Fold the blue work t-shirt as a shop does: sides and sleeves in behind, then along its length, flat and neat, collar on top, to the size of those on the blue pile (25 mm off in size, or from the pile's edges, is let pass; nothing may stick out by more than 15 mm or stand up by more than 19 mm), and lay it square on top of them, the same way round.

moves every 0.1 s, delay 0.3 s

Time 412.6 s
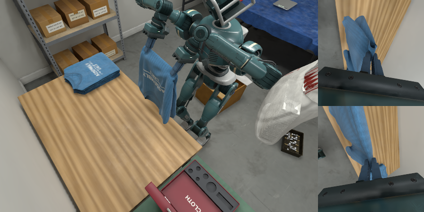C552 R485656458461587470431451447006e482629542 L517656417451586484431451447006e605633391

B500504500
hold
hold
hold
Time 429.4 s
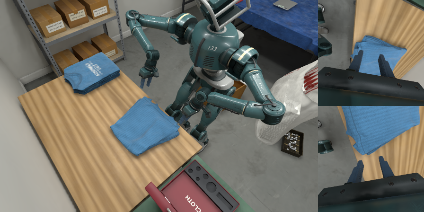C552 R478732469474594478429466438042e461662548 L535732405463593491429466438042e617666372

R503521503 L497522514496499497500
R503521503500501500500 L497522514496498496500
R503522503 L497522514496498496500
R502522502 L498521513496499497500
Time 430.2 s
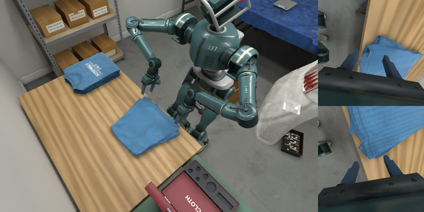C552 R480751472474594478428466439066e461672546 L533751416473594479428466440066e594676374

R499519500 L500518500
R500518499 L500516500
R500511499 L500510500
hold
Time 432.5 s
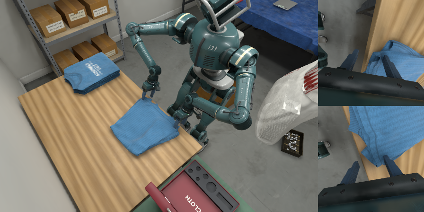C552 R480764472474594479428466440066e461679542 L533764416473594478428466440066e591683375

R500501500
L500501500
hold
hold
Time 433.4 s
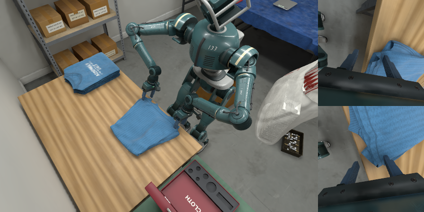C552 R480765472474594479428466440066e461679542 L533764416474594478428466440066e591683375

hold
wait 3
R500500500500500501495 L500500500500500500496
R500500501501501501500 L501500501
R501500501501501500495 L501500501500501501496
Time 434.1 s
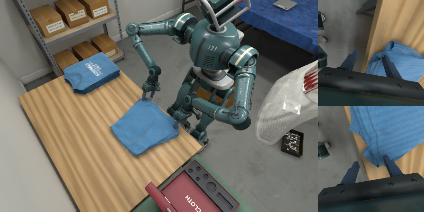C552 R481766472474594477428466439066e461680543 L532765416474594478428466439066e590684376

R501500501
R502500501500500500496 L501501500500500500495
L501501501
R501500501500500500496 L501500501500500500496
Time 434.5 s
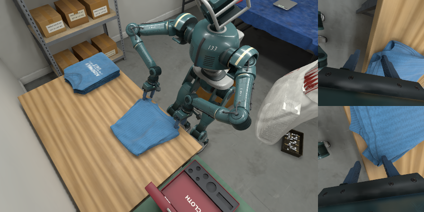C552 R481765472474594478428466440057e461680542 L533765417473594478428465440058e590684376

R501500502 L501500501
R502500502500500500495 L501501500500500499495
L501500500
R501500501500500500496 L501500501500500500496
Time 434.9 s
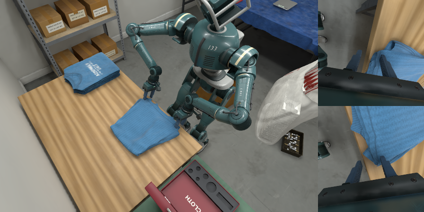C552 R481765473473594478428466440049e461680542 L533765417473594478428465440049e590684376

R501500501
R502500502500500500495 L501500501501500500495
L501500501
R501500501 L501501501500500499500
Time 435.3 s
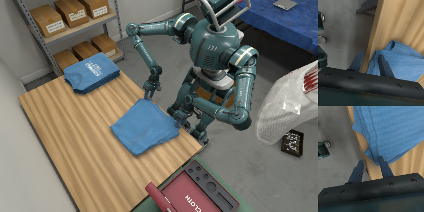C552 R482765473473594478428465440040e461680543 L533765417473594478428465440041e590684376

hold
hold
hold
R500501500
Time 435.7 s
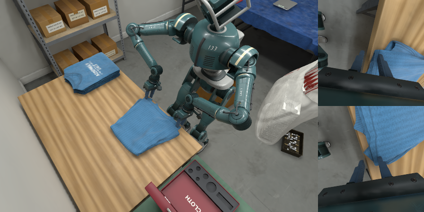C552 R483765474473594478428465440036e461680543 L533765417474594478428465440036e591684376

R500502500 L500501500
L500502500
hold
R500502500
hold
L500503500
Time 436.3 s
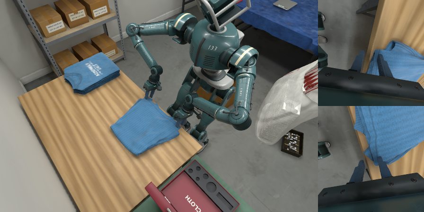C552 R482765474473594478428465440036e461680543 L533765417473594478428465440036e591684376

hold
L501502500
hold
R500502501
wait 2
R501502501501500499497 L500502500501500499497
L501502501
R502502502502500498497 L502502501501500499496
R503502502
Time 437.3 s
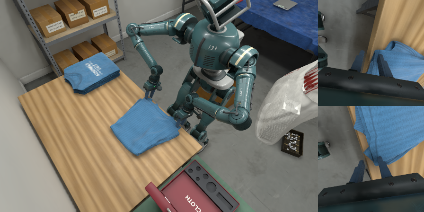C552 R483765474473594477428465440036e461681543 L533765417473594478428465440036e591684376

R503503502501500499496 L502502501500500499497
hold
R502503503501500499496 L501503501501500499496
R502502503 L501502501
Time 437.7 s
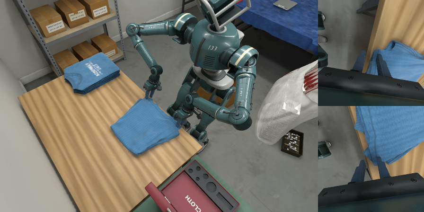C552 R483765474474594478428466440028e461680543 L533765417473594478428465439028e591684375

R502502503501500499497 L502503502501500499496
R502503502 L502502502
R502503502501500499496 L503502502500501498497
R502502503
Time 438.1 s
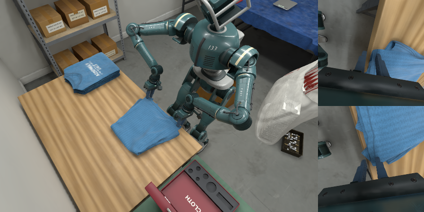C552 R483765474473594478428466440022e461680543 L533764417473594478429465439021e591684375

R503503503501500499497 L501502501501500499496
hold
R503502502501500499496 L502503501500500499497
L502502501500500499500
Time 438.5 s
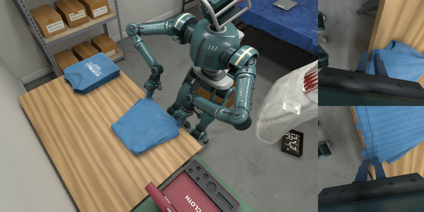C552 R484765475473594478428466440016e461680544 L534764418473594478428465440016e591684376

R502503503501500499494 L502502501501500499493
R502502503501500499494 L502502501501500499493
hold
R502503502
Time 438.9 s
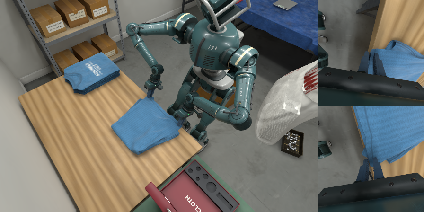C552 R484764475473594478428465440010e461680544 L534764418473594478428465440009e591684376

R502503502 L502503501
R502503502
R502503502 L502502501
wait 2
L501503500
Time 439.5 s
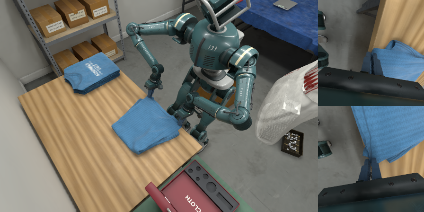C552 R484764475473594478428466439006e461680544 L534764418473594478428465439004e591684375

hold
R501502501
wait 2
R501503501500500499500
hold
R501499501 L501499500
R500487501 L500488499
R498476499500500499500 L496477496500500499500
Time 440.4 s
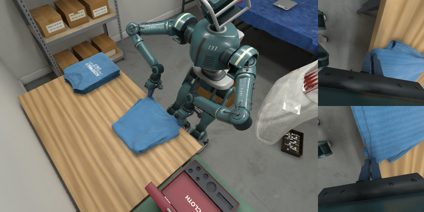C552 R485764475474594478428466440006e461680544 L534764418473594478428466439004e591684375

R494471495500500498500 L492471493500500498500
R491471491501500498500 L489471491501500498500
R489471490502500498500 L488471490502500498500
R489472491 L488472489502500498500
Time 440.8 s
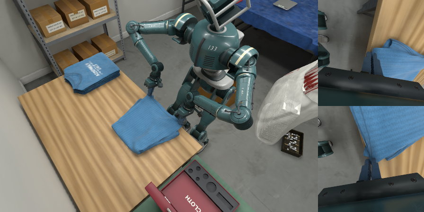C552 R484759475474594478428466440005e461677546 L534759417474594479428466439003e592681375

R489475491502500498500 L488474490501500498500
R489477490502499498500e500483497 L488476490502500498500
R489477490502499498500 L488477490502500498500e500483500
R489477490502500498500 L489477489502500498500
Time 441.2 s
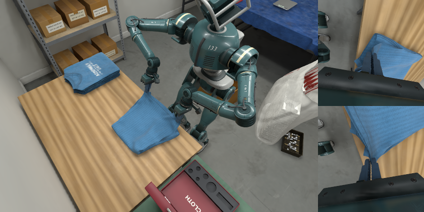C552 R480746471477595480427470439005e461670547 L529746413477595481427470439003e593673374

R489477490502500498500 L488477490502500497500
R488478490503500498500 L488478490502500497500
R488479490503500497500 L488478490502500497500
R488479490503500497500 L488478489503500497500
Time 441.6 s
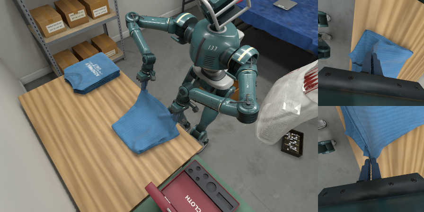C552 R475736467481597483426474438005e461663546 L524736409480597483426474438003e592666374

R488479489503500497500 L488479490503500497500
R488479489503500496500 L488480490503500496500
R488479490503500496500 L488479489503500496500
R489481491502500497500 L489482491503500497500
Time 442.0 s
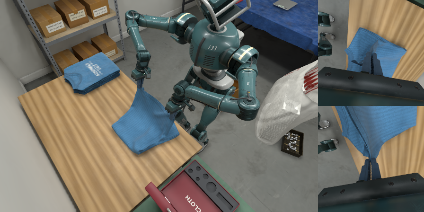C552 R470726463485598487425480437005e461659543 L518726405485598487425480437003e591662375

R494490495 L494490495
R498497498
R500500500 L500500500
hold
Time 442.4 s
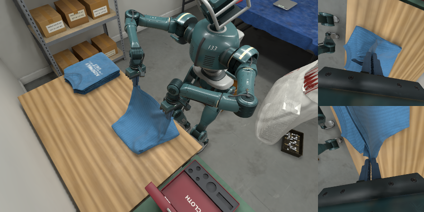C552 R464717458490599491424486436005e461656538 L513717400490599491424487436003e587659376

hold
L500500500
R499501500 L500501500
hold
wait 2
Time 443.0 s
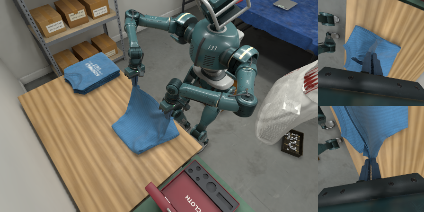C552 R464717458490599491424486436005e461656538 L513717400490599491424487436003e587658376

hold
B502500500
B510500500
B524500500
B538500500
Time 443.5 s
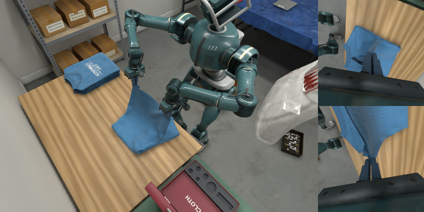C552 R464717458490599491424486436005e461656538 L513717400490599491424487436003e587658376

B549500500
B556500500
B560500500
B560500500
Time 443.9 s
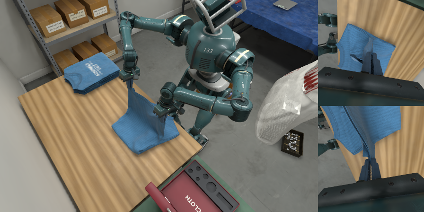C552 R455717450490599491424486436005e454656532 L504717392490599491424487436003e580658370

B555500500
B547500500
B536500500
B522500500
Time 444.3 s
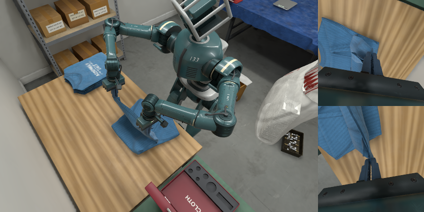C552 R435717434490599491424487436005e435656516 L484717375490599491424487436003e561658354

B508500500
hold
hold
hold
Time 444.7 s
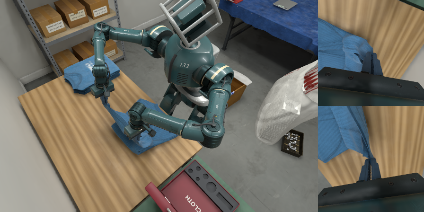C552 R424717425490599491424487436005e422656505 L473717366490599492424487436003e548658344

hold
hold
hold
hold
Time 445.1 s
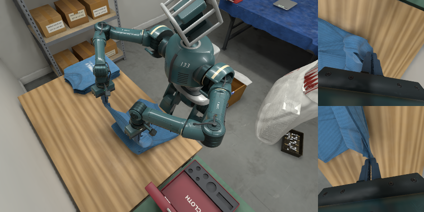C552 R425717425490599491424487436005e423656505 L474717367490599491424487436003e548658344

hold
hold
hold
hold
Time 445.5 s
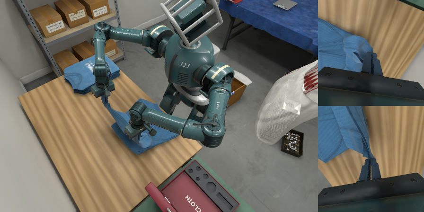C552 R425717425490599491424486436005e422656505 L474717367490599491424487436003e548658344

hold
hold
hold
hold
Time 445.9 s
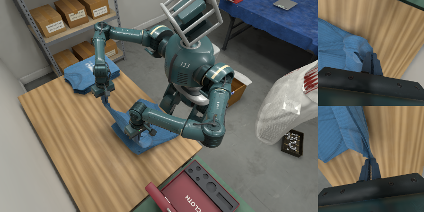C552 R425717425490599491424486436005e422656505 L474717367490599491424487436003e548658344

hold
hold
hold
hold
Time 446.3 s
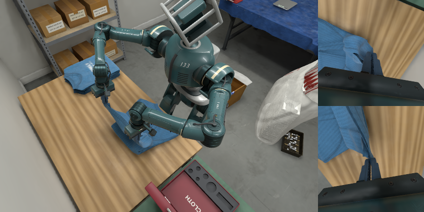C552 R425717425490599491424486436005e422656505 L474717367490599491424487436003e548658344

hold
hold
hold
hold
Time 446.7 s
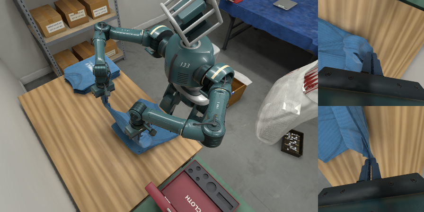C552 R425717425490599491424486436005e422656505 L474717367490599491424487436003e548658344

R493506494 L493506494
R486512488501500499500 L487512489501500499500
R484515485 L484515486
R484514485501500499500 L484515486501500499500
R484513486 L484514487
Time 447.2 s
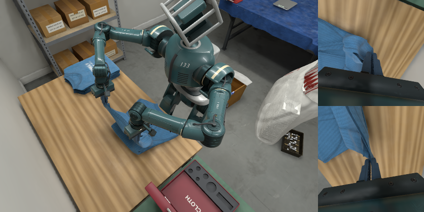C552 R424718424490599491424486436005e422657504 L473718366490599491424487436003e547659344

R484514486501500499500 L484514487501499499500
R483518485 L483518486
R483523485 L483523485500500500500
R482525485 L483525485
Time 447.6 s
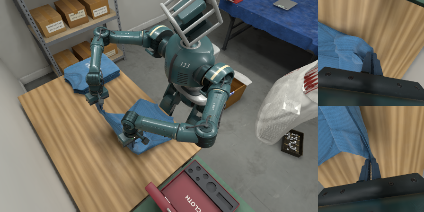C552 R417724418492599492424489436005e422660497 L466724360492599493424489436003e542663345

R482525485 L483525485
R483524484 L483525485
R483524484 L483525485
R483524485499500501500 L483524486499500501500
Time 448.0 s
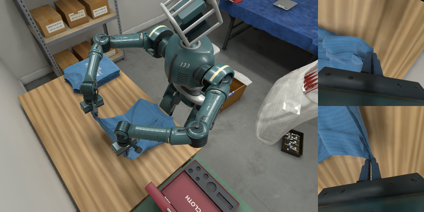C552 R409733412493600494424490436005e423665489 L458733354493600493424490436003e536668348

R483523486498500502500 L484524486499500502500
R484522485498500502500 L484523486498500502500
R484522485498500502500 L484523486498500502500
R485523487497500503500 L485522488498500503500
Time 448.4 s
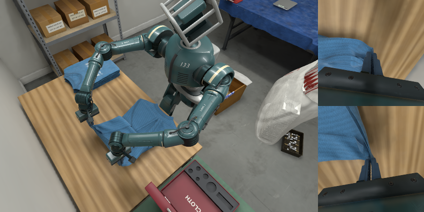C552 R402744406492599493424490436005e425672480 L451744347492599493424489436003e528675353

R487521489497500504511 L488520490497500504512
R493512494 L493512494
hold
hold
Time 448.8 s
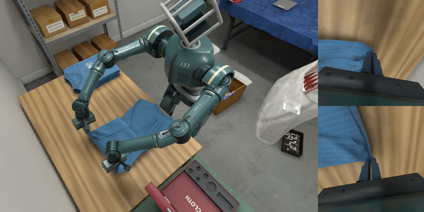C552 R395754400489599490424485436005e428679472 L444754342489599491424486436003e521682359

R500499500500500500510 L500499500500500500510
R499499499
R499497499499500500507 L499497500500500500508
R500492499499500501500 L499491500499500501500
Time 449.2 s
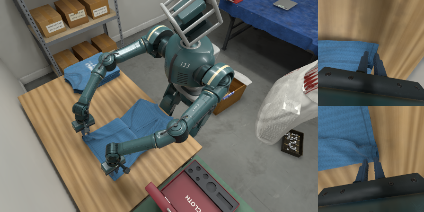C552 R393757398487599489425483436016e430681470 L442757340487598489425483437015e520684361

R500485500499500502504 L500485500499500502504
R502478502498500502500 L502478500498500503500
R504473505497500503504 L504473503497500503504
R510470509497500504500 L508469508497500503500
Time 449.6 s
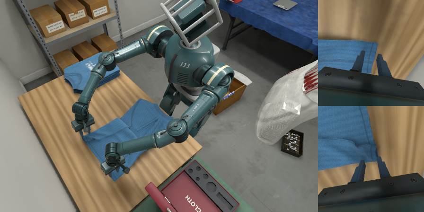C552 R393756398486598488425482436032e429680471 L441755340486598488425482437032e520683360

R513471511497500503500e490477525 L512471511497500503500
R509482508 L510482507
hold
L500501500
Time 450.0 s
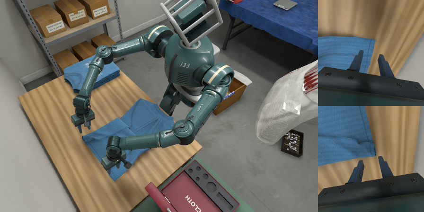C552 R395745400482597485426476437040e425673479 L443744342482597485426476437040e527676354

hold
hold
hold
R501500500
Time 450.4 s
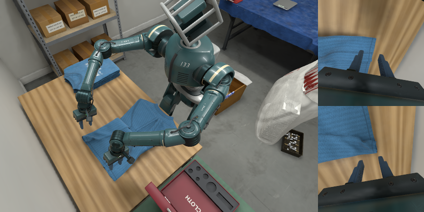C552 R397740402481597483426474437040e424669483 L446740344480597483426474438040e530672351

R501499500 L500500501
R501499501500500501500
hold
R500500500
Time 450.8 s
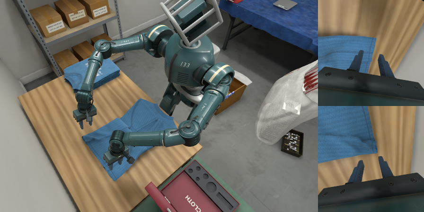C552 R397740402481597483426475437040e424669483 L446740344481597483426474438040e530672351

hold
R499507497501500499474 L503502498500500500474
R498520493503501497500 L508505496501500499500
R498530490504501496500 L512509494502500498500
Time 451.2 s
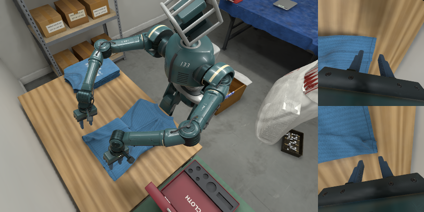C552 R397740402480597483426474437040e424669483 L446740344481597483426474438040e530672351

R498532489504500495500 L512510493503500497500
R498532491502500496493 L512510494503500497491
R499532494 L512510495503499497500
R499527497500500500500 L510509496
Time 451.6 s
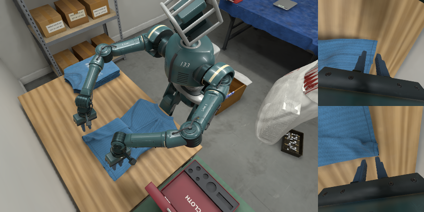C552 R397747399484598487425479437019e426674477 L449742342482597485426476437021e532673350

R500518499 L504504498501500499500
R500509500
hold
hold
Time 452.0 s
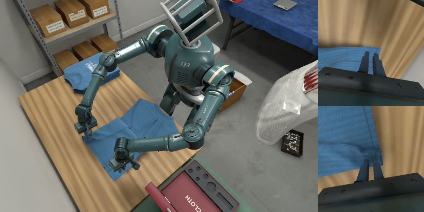C552 R396760397487599489424483437012e431682469 L454746340486598488425482436012e534675349

L500500500
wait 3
R500501500
hold
hold
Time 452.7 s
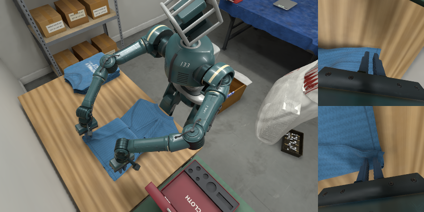C552 R396763397487599489424483437012e431684469 L454746340486598489425482436012e534675349

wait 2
R500501499
hold
R500501500
hold
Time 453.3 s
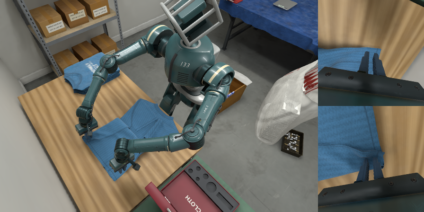C552 R396763397487599489424483437012e431684469 L454746340486598489425482436012e534675349

hold
R501500499
R502500496
R504501494
R505501494
R504501494
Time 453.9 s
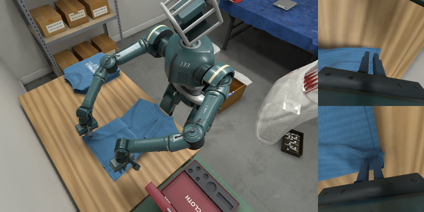C552 R396763397487599489424483437012e431684468 L454746340486598489425482436012e534675349

R504500494
R505501494
R504501494
R504501494
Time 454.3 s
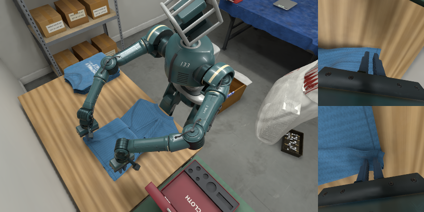C552 R398763394487599489424483437012e433684466 L454746340486598489425482436012e534675349

R505500493
R505500494
R504501494
R504501494
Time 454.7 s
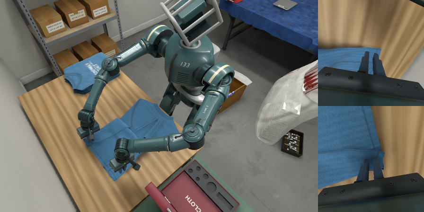C552 R400763391487599489424483437012e434685463 L454746340486598489425482436012e534675349

R505500494
R503500495
hold
R501501499
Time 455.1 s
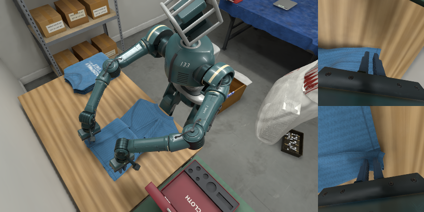C552 R402763389487599489424483437012e436685461 L454746340486598489425482436012e534675349

hold
hold
hold
hold
